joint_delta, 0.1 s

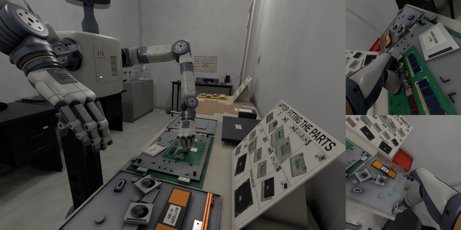R joints -4 146 -33 128 32 1 102, 413 -428 230, 0 0 -100, 100 0 0, 96, tips 15 -12 123, 21 106 124, 4 106 125, -13 107 122, -28 104 102. L joints 99 11 -144 89 29 8 57, 523 -19 2, 14 -5 -99, -6 100 -6, 0, tips 18 -38 105, 19 -53 106, 7 -44 67, -10 -41 60, -22 -41 54. Torso joints 710. Base. Camera 693 -665 380, -32 90 -30, 94 34 3

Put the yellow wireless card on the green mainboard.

R501500499500500500500500 L517502498514503499505501t500500500i499500500m500500499r500500500l501501499
